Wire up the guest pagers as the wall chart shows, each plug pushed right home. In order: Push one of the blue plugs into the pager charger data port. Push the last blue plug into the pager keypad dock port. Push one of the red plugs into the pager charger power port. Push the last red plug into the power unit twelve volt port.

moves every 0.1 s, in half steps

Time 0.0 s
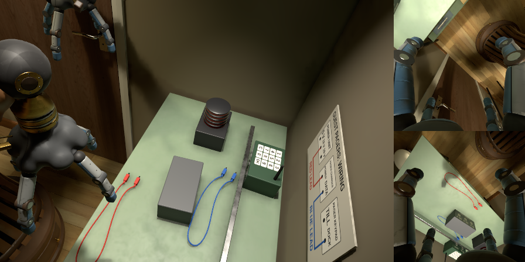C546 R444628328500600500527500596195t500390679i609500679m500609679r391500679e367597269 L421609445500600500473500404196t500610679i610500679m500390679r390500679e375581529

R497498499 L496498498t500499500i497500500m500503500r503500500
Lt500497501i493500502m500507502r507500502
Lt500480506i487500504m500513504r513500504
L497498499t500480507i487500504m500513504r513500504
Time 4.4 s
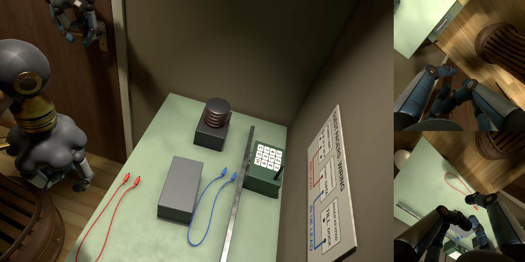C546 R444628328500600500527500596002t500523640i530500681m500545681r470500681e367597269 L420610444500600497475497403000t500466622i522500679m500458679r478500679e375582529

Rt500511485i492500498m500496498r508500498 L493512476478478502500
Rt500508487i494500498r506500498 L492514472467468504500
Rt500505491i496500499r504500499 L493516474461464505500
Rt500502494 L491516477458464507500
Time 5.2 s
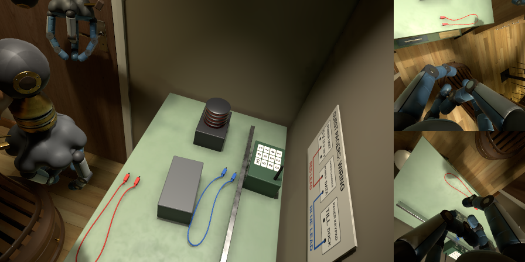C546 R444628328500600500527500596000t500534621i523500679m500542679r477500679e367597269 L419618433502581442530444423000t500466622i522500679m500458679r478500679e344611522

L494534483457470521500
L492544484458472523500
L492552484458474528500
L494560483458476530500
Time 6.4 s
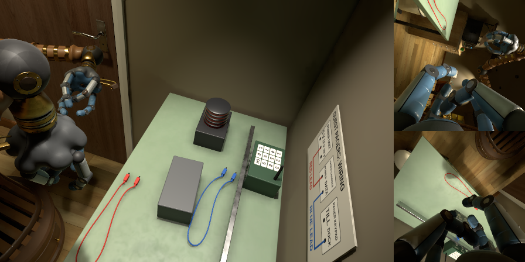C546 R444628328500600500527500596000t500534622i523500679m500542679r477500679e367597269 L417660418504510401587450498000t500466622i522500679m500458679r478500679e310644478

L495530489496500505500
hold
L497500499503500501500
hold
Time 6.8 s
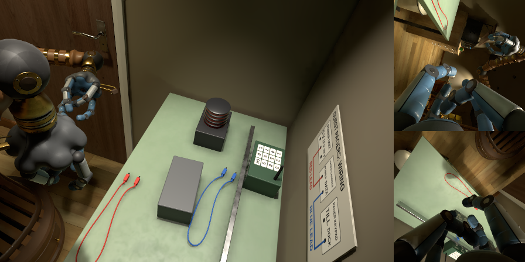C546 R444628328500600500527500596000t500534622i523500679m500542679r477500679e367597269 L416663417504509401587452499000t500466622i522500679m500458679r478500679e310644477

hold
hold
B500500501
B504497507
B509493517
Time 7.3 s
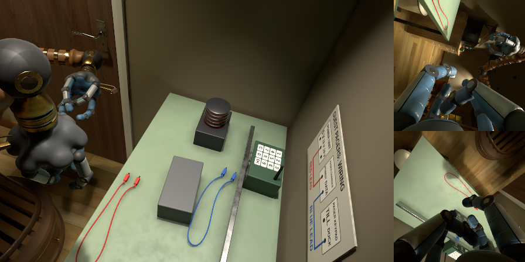C546 R445628329500600500526500596000t500534622i523500679m500542679r477500679e369597269 L416663418505510401587451500000t500466622i522500679m500458679r478500679e310644476

B516488528
B522484538
B527480547
B532477556
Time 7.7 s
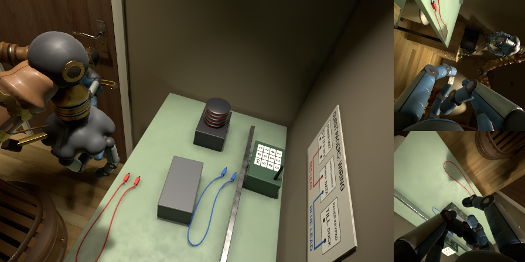C546 R458628338500600500515500599000t500534622i523500679m500542679r477500679e389596270 L419663423516510402587452509000t500466622i522500679m500458679r478500679e307644469

B536475563
B539473569
B542472573
B543471576
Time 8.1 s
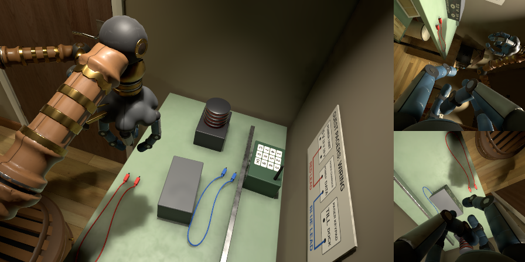C546 R478628360500600500494500600000t500534622i523500679m500542679r477500679e425596279 L423663435537510407583452528000t500466622i522500679m500458679r478500679e303644457

B543470576
B543470575
B542472573
B539474569
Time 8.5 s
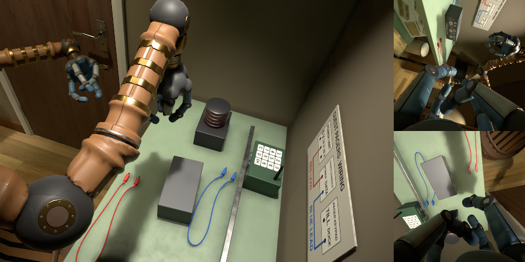C546 R495628388500600500471500596000t500534622i523500679m500542679r477500679e462596298 L424663448557510418574452546000t500466622i522500679m500458679r478500679e302644442

B535475562
B531478555
B526481547
B520485537
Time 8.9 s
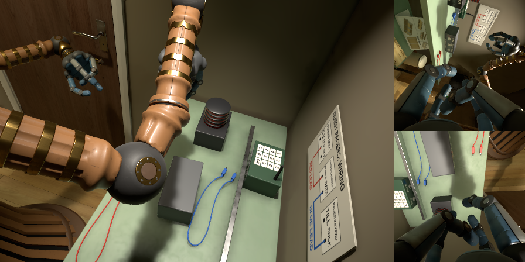C546 R503628409500600500456500590000t500534622i523500679m500542679r477500679e487596317 L423663458569510429566452557000t500466622i522500679m500458679r478500679e304644430

B515489527
B509494516
hold
hold
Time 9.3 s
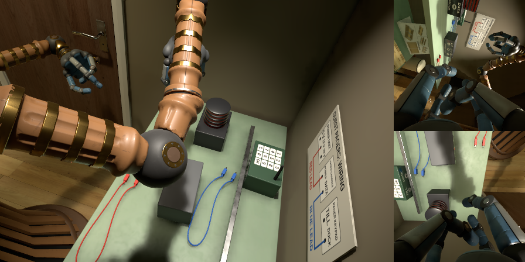C546 R505628419500600500450500587000t500534622i523500679m500542679r477500679e493597323 L422663462574510434562452562000t500466622i522500679m500458679r478500679e304644427

hold
hold
hold
hold
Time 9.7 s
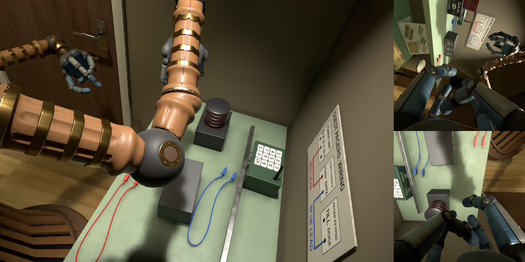C546 R504628419500600500450500587000t500534622i523500679m500542679r477500679e493596323 L421663462574510434562452562000t500466622i522500679m500458679r478500679e305644427

hold
L498498497
hold
hold
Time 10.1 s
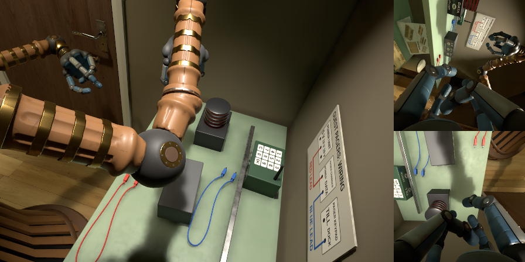C546 R505628419500600500450500587000t500534622i523500679m500542679r477500679e493597323 L421663462574510433562452562000t500466622i522500679m500458679r478500679e305644427

R511510491500504500500e509488488
R528522485500508500500e518478472 L501498497
R545534477502514499500e524466459 L502496496497500499500
R557548470502524499500e528458450
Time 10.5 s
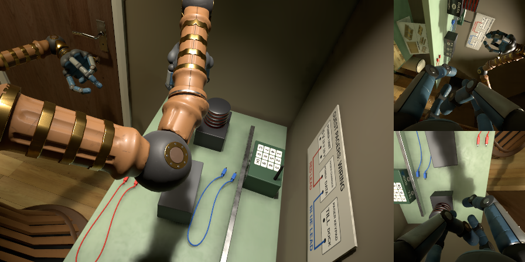C546 R510633417501600500456501590000t500534622i523500679m500542679r477500679e497592318 L422663462574509433562452562000t500466622i522500679m500458679r478500679e305644427

R569556463503536501500e525460449 L500496496497500499500
R575560462503548501500e508488460 L500496496496502500500
R573558463504552500500e493516474 L501496497495502499500
R568558466504554500500 L501498497495500499500
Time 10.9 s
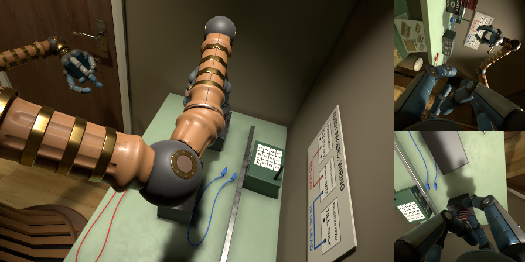C546 R527646410500600501488499599000t500534622i523500679m500542679r477500679e499589309 L422662461574507433562454563000t500466622i522500679m500458679r478500679e306644427

R568558466503554498500 L500502496495500499500
R569560463503554498500 L498506497495502499500
R568558466503548498500 L501506497
R564554471502540499500 L501506497497500499500
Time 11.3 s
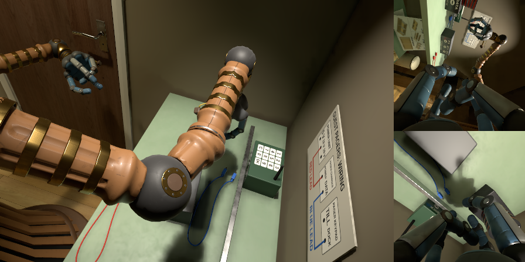C546 R542660402501600502528498596000t500534622i523500679m500542679r477500679e496595307 L422663461573504432562456564000t500466622i522500679m500458679r478500679e307645427

R556548473502530499500 L501506497497500499500
R547540476502522499500 L499504498
R535532481501514497500 L499502498
R527522486501508497500 L499502498499500498500
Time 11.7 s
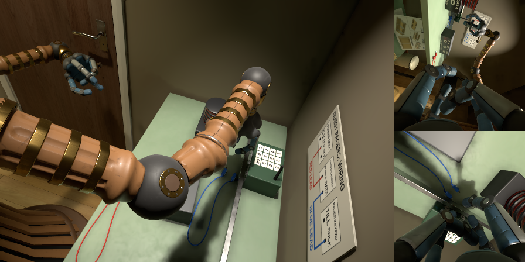C546 R554670397500600503545497589000t500534622i523500679m500542679r477500679e495597309 L423665461573503432562457565000t500466622i522500679m500458679r478500679e308645427

R514510492501504497500
hold
hold
R499498498
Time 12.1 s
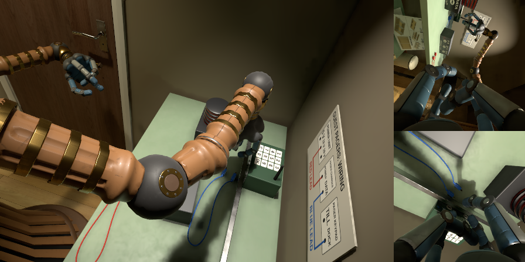C546 R556671396501600503546497589000t500534622i523500679m500542679r477500679e494597309 L423665461573502432562456565000t500466622i522500679m500458679r478500679e309645427

hold
L499500498
L497500499
hold
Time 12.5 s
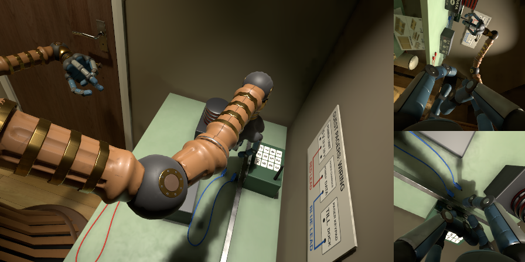C546 R556671396502600503546497589000t500534622i523500679m500542679r477500679e494597309 L423665461573502432562456565000t500466622i522500679m500458679r478500679e309645427

hold
hold
Lm500505501
Lm500506501
Lm500512496
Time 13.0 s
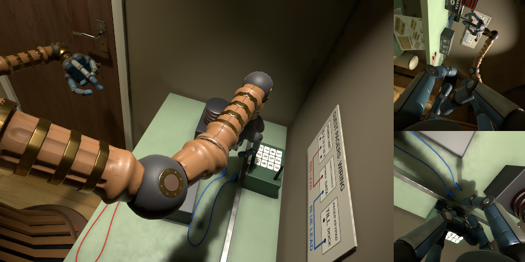C546 R556671396502600503546497589000t500534622i523500679m500542679r477500679e494597309 L422665461573502432562456565000t500466622i522500679m500461680r478500679e309645427

Lm500512496
Lm500512496
Lm500511495
Lt500500499m500511495
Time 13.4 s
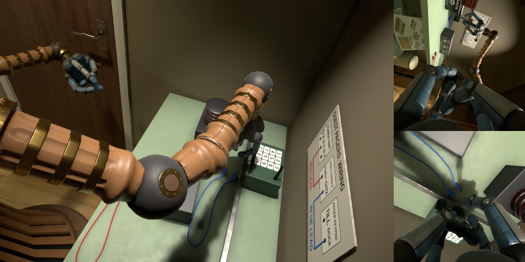C546 R556671396502600503546497589000t500534622i523500679m500542679r477500679e494597309 L422665461573502432562456565000t500466622i522500679m500476675r478500679e309645427

Lm500511494
Lm500511494
Lt500500501m500510494
Lm500510493
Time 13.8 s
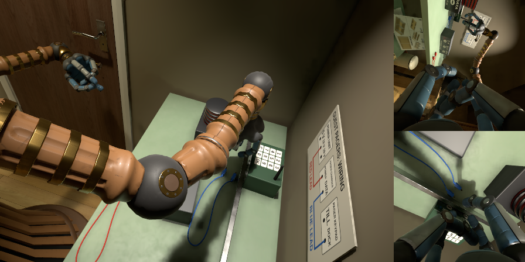C546 R556671396502600503546497589000t500534622i523500679m500542679r477500679e494597309 L422665461573502432562456565000t500466621i522500679m500487668r478500679e309645427

Lm500510493
Rm500495501 Lm500510493
Lt500500498m500509492
Rm500488496 Lt500500498m500509492
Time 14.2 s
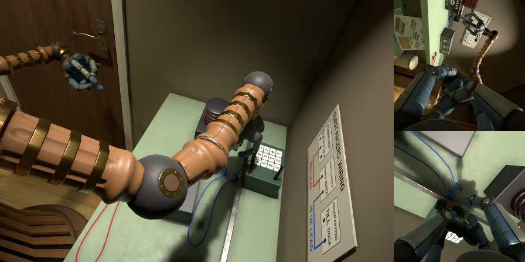C546 R556671396502600503546497589000t500534622i523500679m500539680r477500679e494597309 L422665461573502432562456565000t500466621i522500679m500498661r478500679e309645427

Rm500488496 Lm500509492
Rm500488495 Lm500508492
Rt500500499m500489495 Lt500499501m500508492
Rm500489494 Lm500508492
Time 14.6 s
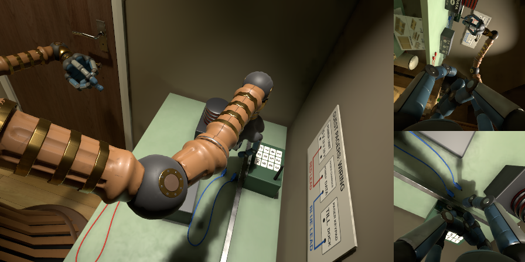C546 R556671396502600503546497589000t500534622i523500679m500525674r477500679e494597309 L422665461573502432562456565000t500467619i522500679m500502655r478500679e309645427

Rm500489494 Lt500499503m500508492
Rt500500501m500489494 Lt500499503m500508492
Rm500490493 Lm500508492
Rm500490493 Lt500499500m500508491
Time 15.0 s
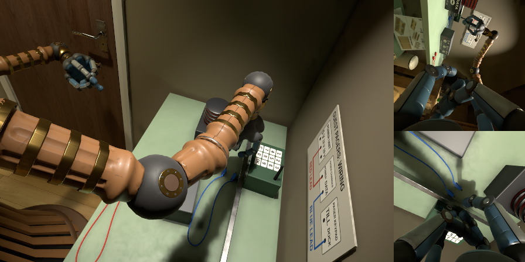C546 R556671396502600503546497589000t500534621i523500679m500513668r477500679e494597309 L422665461573502432562456565000t500467619i522500679m500503652r478500679e309645427

Rm500490493 Lt500500499
Rm500491492 Lt500500501m500507491
Rt500500498m500491492 Lm500507491
Rt500500498m500491492 Lt500499502m500507491
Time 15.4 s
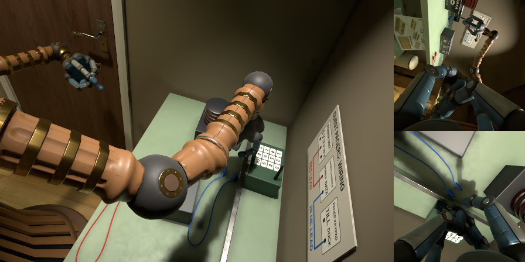C546 R556671396502600503546497589000t500534621i523500679m500502659r477500679e494597309 L422665461573502432562456565000t500467618i522500679m500506647r478500679e309645427

R497498499m500492492 Lt500499503m500507491
Rm500492492 Lt500499504m500507491
Rt500501501m500492491 Lm500507491
Rt500501502m500492491 Lm500506491
Rm500492491 Lt500500502
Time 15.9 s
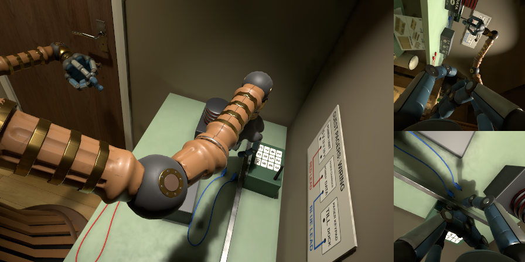C546 R556671397502600503546497589000t500533619i523500679m500497652r477500679e494597309 L422665461573502432562456565000t500466617i522500679m500506644r478500679e309645427

Rm500493491
R497506499m500493491 Lm500506491
R495522499t500501500m500493491 Lt500500503m500506491
R492544498t500501500m500493491 Lt500500504m500506491
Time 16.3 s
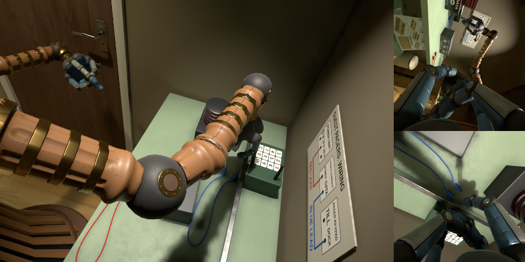C546 R556674397502600503546497589000t500534618i523500679m500496647r477500679e494598309 L422665461573502432562456565000t500466616i522500679m500506642r478500679e309645427

R489564497500502500500t500500501m500493491 Lt500500505m500506491
R488574496m500493491 Lt500500506m500506491
R489572497t500500503m500493491
R492564498t500501504m500493491 Lm500506491
